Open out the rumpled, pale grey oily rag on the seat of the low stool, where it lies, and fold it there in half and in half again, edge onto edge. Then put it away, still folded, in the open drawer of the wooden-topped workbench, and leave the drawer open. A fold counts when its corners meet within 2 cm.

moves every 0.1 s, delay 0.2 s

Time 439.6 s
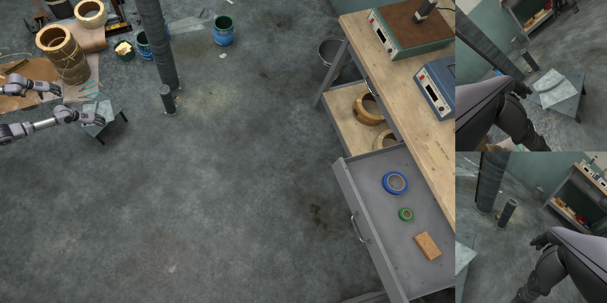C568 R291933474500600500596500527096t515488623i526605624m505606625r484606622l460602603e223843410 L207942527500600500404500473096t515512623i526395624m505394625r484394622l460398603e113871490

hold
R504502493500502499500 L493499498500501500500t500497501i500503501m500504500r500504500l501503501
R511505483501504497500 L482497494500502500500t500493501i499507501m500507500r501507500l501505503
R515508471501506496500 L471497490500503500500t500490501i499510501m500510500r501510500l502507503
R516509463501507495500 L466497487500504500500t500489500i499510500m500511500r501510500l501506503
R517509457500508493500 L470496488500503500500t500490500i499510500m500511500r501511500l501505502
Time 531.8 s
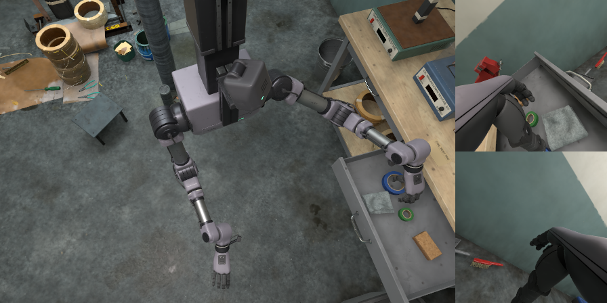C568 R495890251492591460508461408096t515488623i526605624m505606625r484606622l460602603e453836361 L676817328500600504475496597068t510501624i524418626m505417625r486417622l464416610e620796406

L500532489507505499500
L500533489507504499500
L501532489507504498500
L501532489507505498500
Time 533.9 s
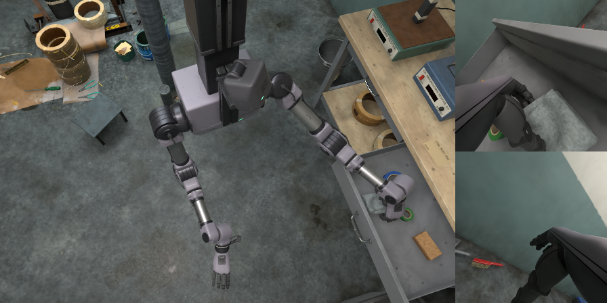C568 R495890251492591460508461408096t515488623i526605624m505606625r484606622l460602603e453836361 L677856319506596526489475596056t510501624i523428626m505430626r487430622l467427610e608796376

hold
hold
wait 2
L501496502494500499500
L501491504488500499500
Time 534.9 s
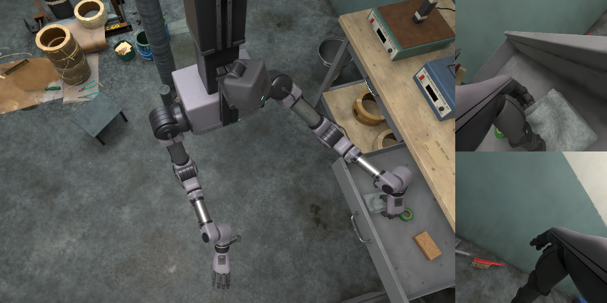C568 R495890251492591460508461408096t515488623i526605624m505606625r484606622l460602603e453836361 L677852321509599506488495599051t510500624i522434626m505434625r488434622l468432609e610805394

L499496504494500500500
hold
hold
hold
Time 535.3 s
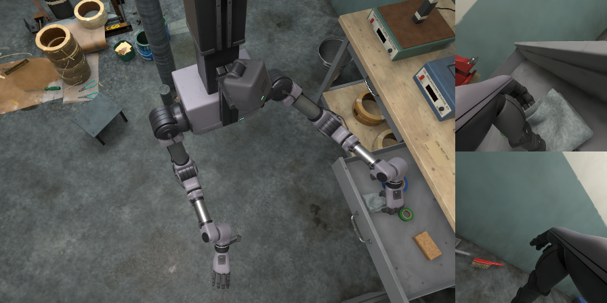C568 R495890251492591460508461408096t515488623i526605624m505606625r484606622l460602603e453836361 L676850323510599496488505599051t510500624i522434626m505434625r488434622l468432609e612807404

L500500501t503494500i501493500m500494500r499493500l498490501
L500500502501501501500t505492500i502481500m500482500r499486500l496482500
L501500503502501501500t504496500i502479500m500478500r498480500l496482500
L501499503502501501500t502504500i502482500m500481500r499484500l497487498
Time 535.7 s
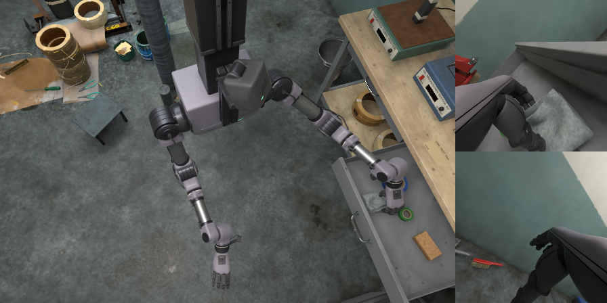C568 R495890251492591460508461408096t515488623i526605624m505606625r484606622l460602603e453836361 L676850323509600496489505599054t513495625i523426626m505427625r487427622l465422610e612807403

L501499503502501501500t501509500i501487500m500486500r498483500l498491498
L501500503t501511500i501488500m500488500r499486500l498491497
L501500502502500501500t500511499i501489499m500489500r499487499l498491496
L501500502502501501500t500510498i501491499m500489500r499489499l498492496
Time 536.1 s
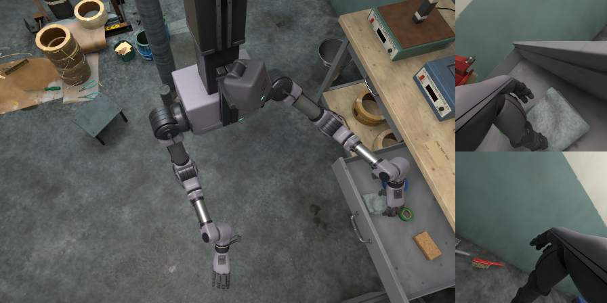C568 R495890251492591460508461408096t515488623i526605624m505606625r484606622l460602603e453836361 L677850324508600499490502599083t515502625i525404626m505404625r485405622l462406607e613806403

L501499502501501501500i501494499
L500500503501500501500
L500500503502500501500
L500500502502501501500
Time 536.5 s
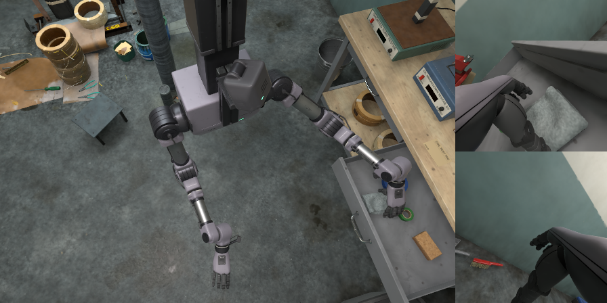C568 R495890251492591460508461408096t515488623i526605624m505606625r484606622l460602603e453836361 L677850325506600501491500600096t515512623i526395625m505394626r484394621l460398603e613805402

hold
L501500501
L500505501499500500500
L500509501498500500500
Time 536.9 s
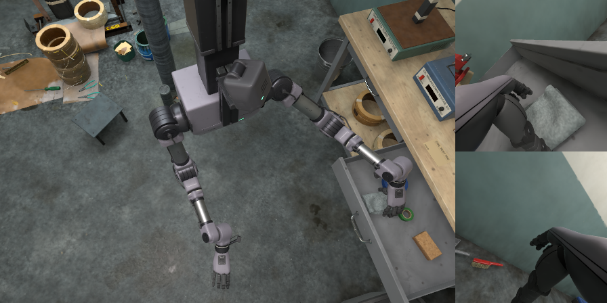C568 R495890251492591460508460408096t515488623i526605624m505606625r484606622l460602603e453836361 L677850326505600503492498600096t515512623i526396625m505394626r484394621l460398603e613805401

L500511500497500500500
L500511500497500500500
L500510501497500500500
L500509501
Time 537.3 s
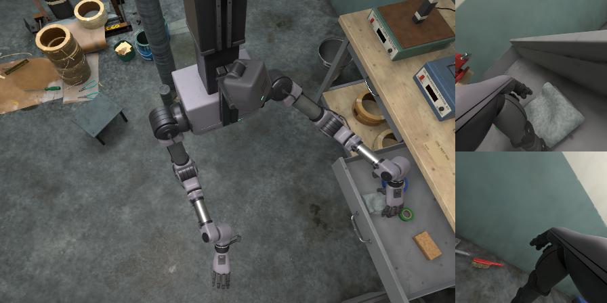C568 R495890251492591460508461408096t515488623i526605624m505606625r484606622l460602603e453836361 L677854326505600499492502600096t515512623i526396625m505394626r484394621l460398603e613806403

L500505500499500500500
L500501499499500500500
hold
hold
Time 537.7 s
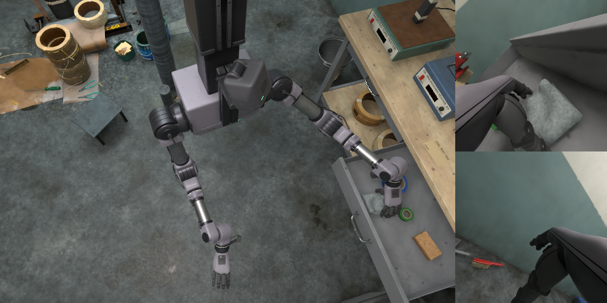C568 R495890251492591460508461408096t515488623i526605624m505606625r484606622l460602603e453836361 L677857326505600497492504600096t515512623i526396625m505394626r484394621l460398603e612806403

hold
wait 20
L500503500503500500500
L500504499505500500500
L500503499
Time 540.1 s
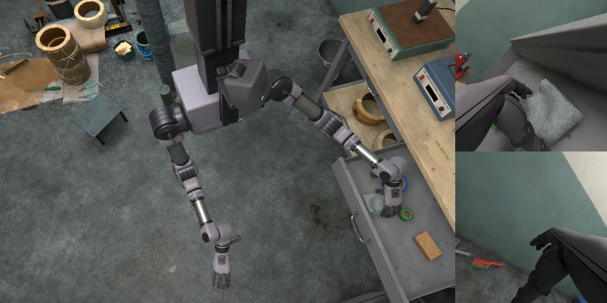C568 R495890251492591460508461408096t515488623i526605624m505606625r484606622l460602603e453836361 L677857326505600498492502600096t515512623i526396625m505394626r484394621l460398603e612806402

L500501499501500500500
hold
hold
hold
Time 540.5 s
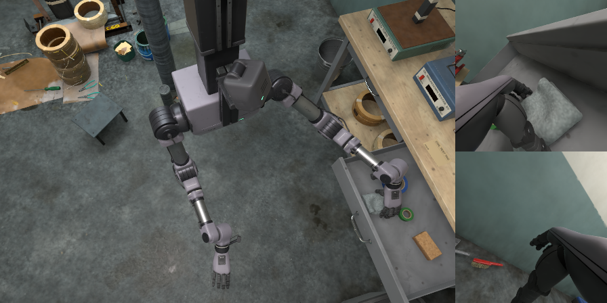C568 R495890251492591460508461408096t515488623i526605624m505606625r484606622l460602603e453836361 L677858326505600501492499600096t515512623i526396625m505394626r484394621l460398603e612806400

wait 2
Li500498499m500512500r501509501
Lm500515500r501511501
Lm500514500r501510501
Li500496499r501508500
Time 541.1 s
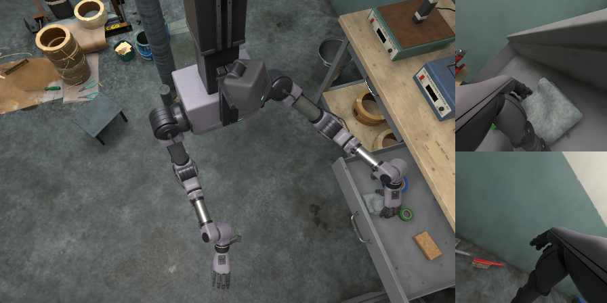C568 R495890251492591460508461408096t515488623i526605624m505606625r484606622l460602603e453836361 L677858326505600501492499600096t515512623i526396625m505400626r484399622l460398603e612806400

hold
Li500497499r500503499
Li500502500
hold
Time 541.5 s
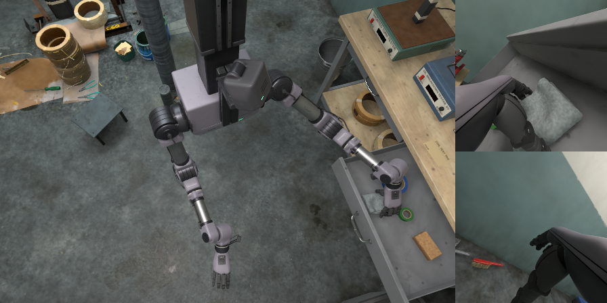C568 R495890251492591460508461408096t515488623i526605624m505606625r484606622l460602603e453836361 L677858326505600501492499600096t515512623i526394624m505410626r485409622l460398603e612806400

Li500503501
Li499506501
hold
Li500504500
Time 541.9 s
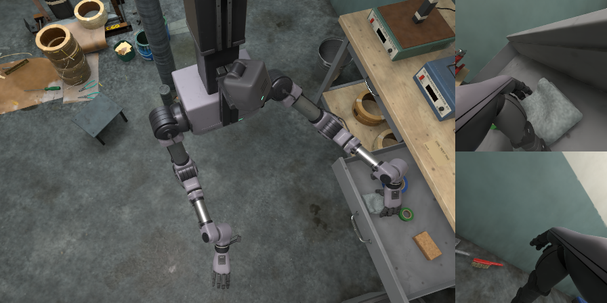C568 R495890251492591460508461408096t515488623i526605624m505606625r484606622l460602603e453836361 L677858326505600501492499600094t515512623i526397625m505410626r485409621l460398603e612806400

Li500505500
Lt500493502i500499500m500491500r499492500l501505502
Lt500496502i501494500m500488500r499490500l500502501
Lt500501500m500486500r499487500l500499499
Li501494499r499491500l499497499
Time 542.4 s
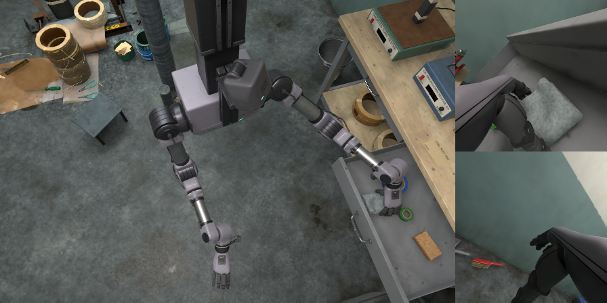C568 R495890251492591460508461408096t515488623i526605624m505606625r484606622l460602603e453836361 L677858326505600501492499600091t515509624i525403626m505405626r485405622l461401605e612806400

hold
hold
L500499500l500499500
L500493501
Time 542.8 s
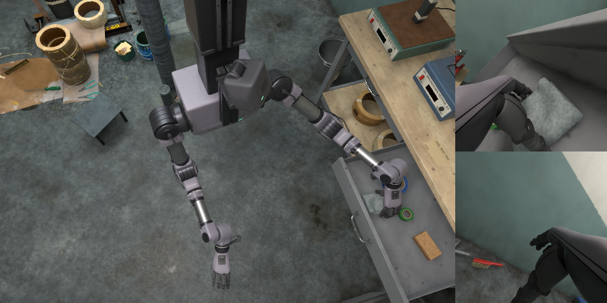C568 R495890251492591460508461408096t515488623i526605624m505606625r484606622l460602603e453836361 L677858326505600501492499600096t515512623i526396625m505394626r484394622l460399604e612806400

L500486501
L500477502
L500470502500499501500
L500464503500497501500
